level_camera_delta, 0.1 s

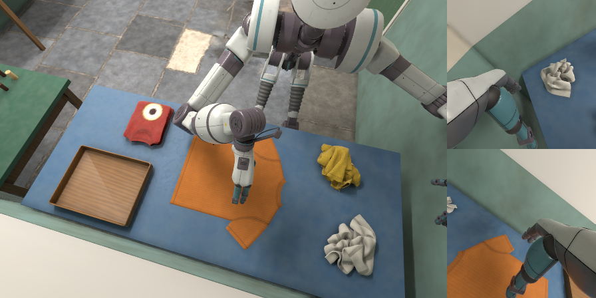R 56 804 221, 0 100 0, -20 0 -98, 119, tips 21 -13 152, 30 130 154, 6 130 155. L 751 827 148, 0 100 0, 20 0 98, 119, tips 21 13 152, 30 -130 154, 6 -130 154. Base. Camera 1053, -2 92 40, 100 2 0

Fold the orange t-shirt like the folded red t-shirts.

R498499502500500500500 L498497502500500500500 B485480496
